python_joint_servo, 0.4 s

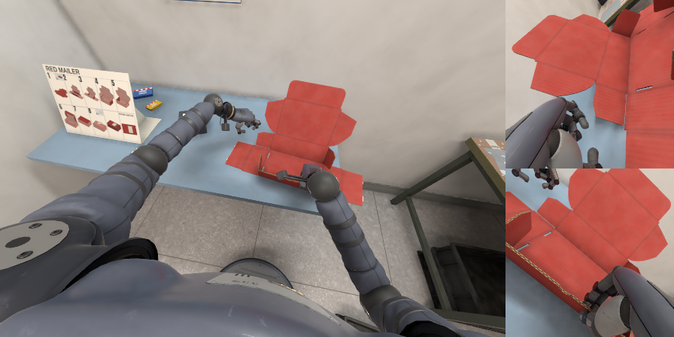R joints 14 13 -36 121 -6 -93 39, 471 -87 855, 5 1 -100, 100 -3 5, 0, tips 15 36 124, 20 49 124, 4 49 124, -11 47 119, -28 49 109. L joints 54 27 -45 56 83 -55 -59, 698 179 857, 20 -9 -98, -47 86 -18, 19, tips 17 -23 107, 17 -70 108, 6 -44 74, -10 -40 66, -22 -39 60. Torso joints 705. Base. Camera 119 18 1406, 56 14 -82, 24 -97 0
right.servo_j([0.240, 0.234, -0.627, 2.105, -0.101, -1.615, 0.687])
right.gripper.move(0.000)
right.move_thumb(0.015, 0.036, 0.124)
right.move_index(0.020, 0.049, 0.124)
right.move_middle(0.004, 0.049, 0.124)
right.move_ring(-0.011, 0.047, 0.119)
right.move_little(-0.028, 0.049, 0.109)
left.servo_j([0.935, 0.467, -0.779, 0.969, 1.443, -0.965, -1.022])
left.gripper.move(0.019)
left.move_thumb(0.017, -0.023, 0.107)
left.move_index(0.017, -0.070, 0.108)
left.move_middle(0.006, -0.044, 0.074)
left.move_ring(-0.010, -0.040, 0.066)
left.move_little(-0.022, -0.039, 0.060)
torso.move(0.705)
base.move(0.000, 0.000, 0.000)

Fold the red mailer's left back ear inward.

right.servo_j([0.238, 0.235, -0.628, 2.092, -0.097, -1.609, 0.685])
right.move_thumb(0.021, 0.068, 0.109)
right.move_index(0.019, 0.031, 0.114)
right.move_middle(0.004, 0.044, 0.121)
right.move_ring(-0.011, 0.045, 0.117)
left.servo_j([0.950, 0.379, -0.766, 0.791, 1.459, -0.924, -1.145])
left.move_index(0.017, -0.071, 0.108)
left.move_middle(0.006, -0.044, 0.075)
left.move_ring(-0.010, -0.040, 0.067)
left.move_little(-0.021, -0.039, 0.059)
